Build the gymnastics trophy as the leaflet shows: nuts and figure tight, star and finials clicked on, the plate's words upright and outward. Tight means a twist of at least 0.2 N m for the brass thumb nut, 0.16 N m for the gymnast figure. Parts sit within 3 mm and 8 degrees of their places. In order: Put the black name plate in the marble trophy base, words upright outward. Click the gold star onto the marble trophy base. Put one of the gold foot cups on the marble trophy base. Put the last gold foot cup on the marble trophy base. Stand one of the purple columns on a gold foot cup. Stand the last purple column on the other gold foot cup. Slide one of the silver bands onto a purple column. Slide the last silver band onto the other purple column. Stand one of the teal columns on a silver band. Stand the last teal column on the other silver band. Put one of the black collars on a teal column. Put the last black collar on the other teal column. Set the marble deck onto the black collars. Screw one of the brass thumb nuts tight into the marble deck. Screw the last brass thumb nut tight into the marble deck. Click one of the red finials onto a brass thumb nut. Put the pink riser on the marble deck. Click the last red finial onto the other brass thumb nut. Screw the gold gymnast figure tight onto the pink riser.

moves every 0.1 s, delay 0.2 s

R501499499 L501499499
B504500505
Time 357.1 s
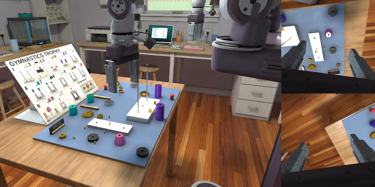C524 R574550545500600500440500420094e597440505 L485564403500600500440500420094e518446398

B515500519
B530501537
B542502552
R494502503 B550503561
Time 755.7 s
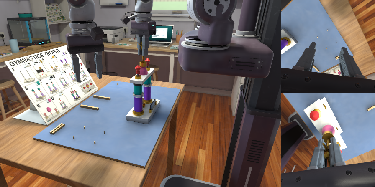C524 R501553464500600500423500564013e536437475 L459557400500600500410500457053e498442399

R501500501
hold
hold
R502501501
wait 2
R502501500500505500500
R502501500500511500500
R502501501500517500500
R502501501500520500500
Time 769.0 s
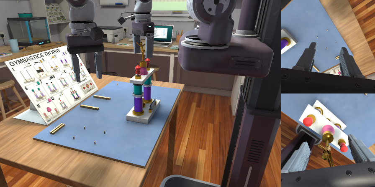C524 R500554464500600500450500587086e536437475 L458557400500600500410500457053e499442399

hold
R501499501500494500500
R501499501500483500500
R502499500500470500500
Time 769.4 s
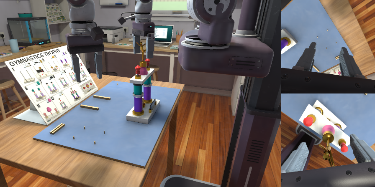C524 R501554464500600500449500586094e536437475 L459557400500600500410500457053e499442399

R502499500500457500500
R501499500500450500500
R501499501500447500500
R501500501500446500500
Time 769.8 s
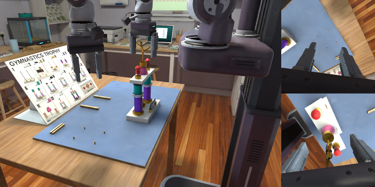C524 R501553464500600501414500551094e536437475 L459557400500600500410500457053e499442399

R501500501500446500500
R501500500500447500500
R502499501500447499500
R502499501500447499500
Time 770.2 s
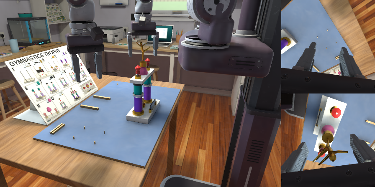C524 R500554464500600501403500476094e536437475 L459557400500600500410500457053e499442399

R502499501500447500500
R501499500500447500500
R501499500500446500500
R501500500500446500500
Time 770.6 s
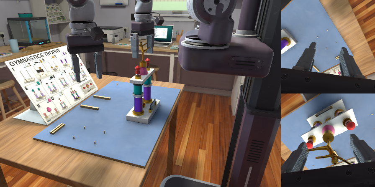C524 R501554464500600500448500415094e536437475 L458557400500600500410500457053e499442399

R502500500500447500500
R502499500500453500500
R502499501500463500500
R501499501500476500500
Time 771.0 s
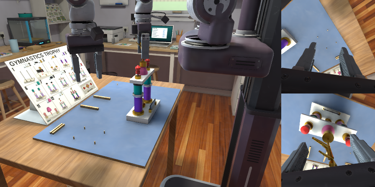C524 R501554464500600500523500403094e536437475 L459557400500600500410500457053e499442399

hold
R501500500500498500500
hold
R502499500500500500460
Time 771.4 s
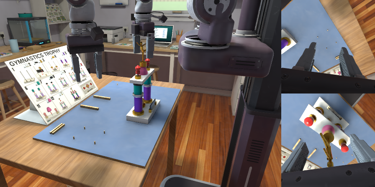C524 R501554464500600500550500413094e537437475 L459557400500600500410500457053e499442399

R502499501500500500460
R502499501500500500460
R501499501500500500460
R501499500500500500460
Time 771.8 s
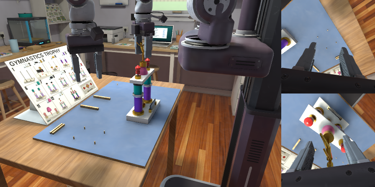C524 R501554464500600500550500414054e536437475 L459557400500600500410500457053e499442399

R501499500500500500474
hold
hold
R501500501500506500500
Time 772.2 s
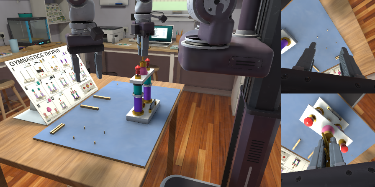C524 R501554464500600500550500414013e536437475 L459557400500600500410500457053e499442399

R501500500500517500500
R501500500500530501500
R501500501500543501500
R501500501500550500500
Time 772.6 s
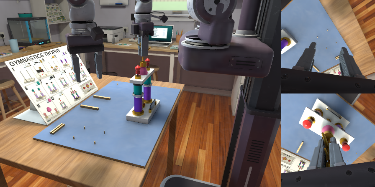C524 R501554464500600500535500406013e536437475 L459557400500600500410500457053e499442399

R501500501500553500500
R501500501499554500500
R502500501499554501500
R502500501500553501500
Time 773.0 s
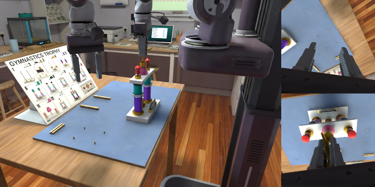C524 R501554464500600501464501407013e536438475 L459557400500600500410500457053e499442399

R502500501500553500500
R502500501500554500500
R502500500500554500500
R502499500500553501500
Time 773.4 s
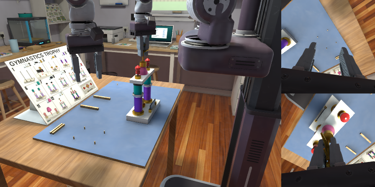C524 R500554464500600501413500451013e537438475 L458557400500600500410500457053e499442399

R502500500500553501500
R502500500500554501500
R502499500500554501500
R502499500500548500500
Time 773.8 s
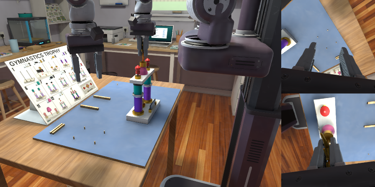C524 R500554465500600501407500536013e537438475 L458557400500600500410500457053e499442399

R502499500500537500500
R501499500500524501500
hold
R501499500500503500500
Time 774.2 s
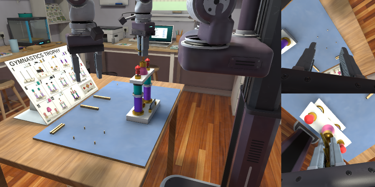C524 R501554465500600500445500584013e537438475 L459557400500600500410500457053e499442399

hold
hold
R501499500500499500540
R501499500500500500540
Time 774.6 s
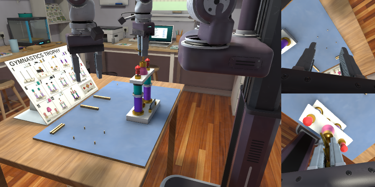C524 R501554465500600500450500587013e537438475 L459557400500600500410500457053e499442399

R502500500500500500540
R502500500500500500540
hold
hold
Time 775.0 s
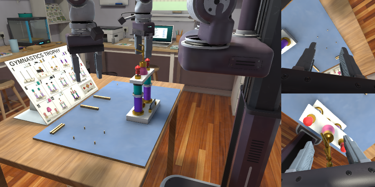C524 R501554464500600500450500587067e537438475 L459557400500600500410500457053e499442399

R501499500500494501500
R501499500500484500500
R501499501500470500500
R501499501500457500500
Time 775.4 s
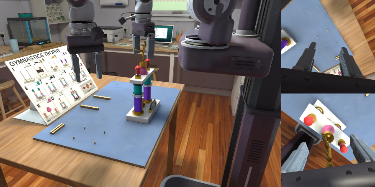C524 R501554464500600500447500585093e537438475 L458557400500600500410500457053e499442399

R502500500500449500500
R502500500500447500500
R501499500500447500500
R501499501500447500500
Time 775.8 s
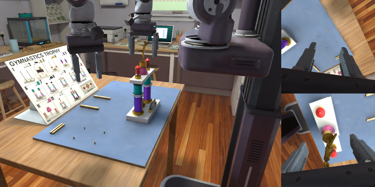C524 R501554464500600501406500534093e537438475 L459557400500600500410500457053e499442399

R501499501500446500500
R501499501500446500500
R501499501500447500500
R502499500500447500500
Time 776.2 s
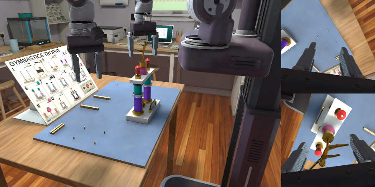C524 R501554464500600501410500457093e537438475 L459557400500600500410500457053e499442399

R502499500500447499500
R502499500500446499500
R501499501500446500500
R501500501500447500500
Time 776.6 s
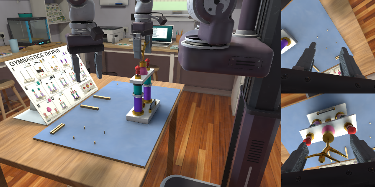C524 R501554464500600500466500406093e537438475 L459557400500600500410500457053e499442399

R501500500500453500500
R501500500500463500500
R501499500500476500500
hold
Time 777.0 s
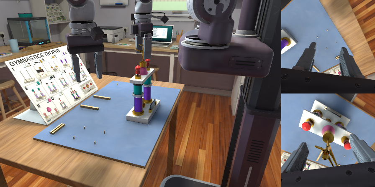C524 R501554464500600500537500407093e537438475 L459557400500600500410500457053e499442399

R502499501500498500500
hold
R502499500500500500460
R501499500500500500460
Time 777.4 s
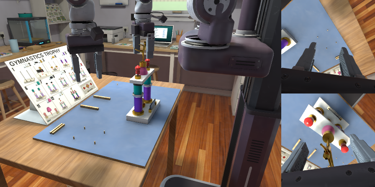C524 R501554464500600500550500414093e537438475 L459557400500600500410500457053e499442399

R501499500500500501460
R501500501500500501460
R502500501500500500460
R502499500500500500480
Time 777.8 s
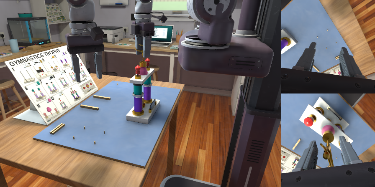C524 R501554464500600500550500414036e537438475 L458557400500600500410500457053e499442399

R502499500
hold
R502499500500506500500
R502499500500517500500
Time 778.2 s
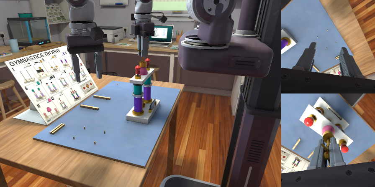C524 R501554464500600500551500414013e537438475 L458557400500600500410500457053e499442399

R501499501500530500500
R501499501500543500500
R501499500500551500500
R501499500500553500500
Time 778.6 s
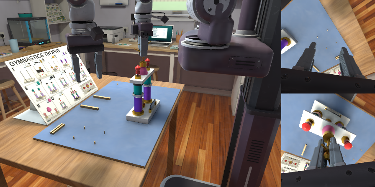C524 R501554465500600500521500402013e537438475 L459557400500600500410500457053e499442399

R501499500500553501500
R501499500500554501500
R501499500500554500500
R501499500500554500500
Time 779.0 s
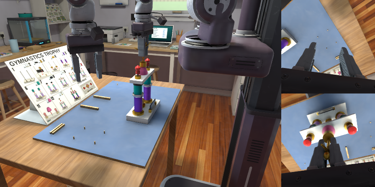C524 R501554464500600500447500415013e537438475 L459557400500600500410500457053e499442399

R501499500500553500500
R501499500500553500500
R501499500500554501500
R500499500500554501500
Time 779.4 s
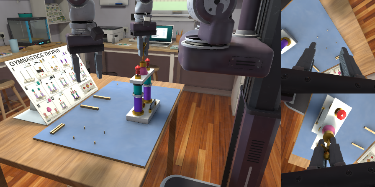C524 R501554464500600501402500478013e537438475 L459557400500600500410500457053e499442399

R501499501500554501500
R501500501500554500500
R501500501499547500500
R501500501499537500500
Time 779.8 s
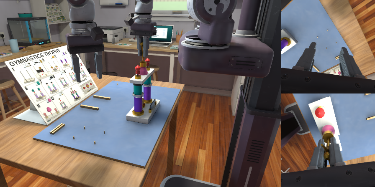C524 R501554464500600501416499554013e537438475 L459557400500600500410500457053e499442399

R502499501500524500540
R502499501500511500540
R501499501500503500540
R501500501500500500540
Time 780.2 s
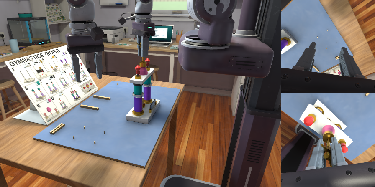C524 R501554464500600500449500586033e537438475 L459557400500600500410500457053e499442398

R502500500500499500537
R502499500
hold
hold
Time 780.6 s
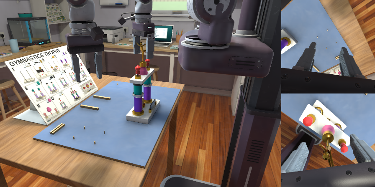C524 R501554464500600500450500587094e537438475 L459557400500600500410500457053e499442399

R501500500500494500500
R501500500500484500500
R501499500500471500500
R502499500500457500500
R502499500500449500500
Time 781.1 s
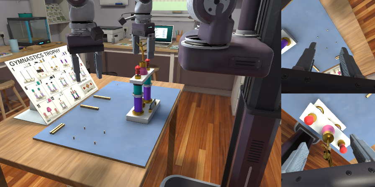C524 R501554464500600500441500581094e537438475 L459557400500600500410500457053e499442399

R502499501500447500500
R501499501500447500500
R501500501499447500500
R501500501499446500500
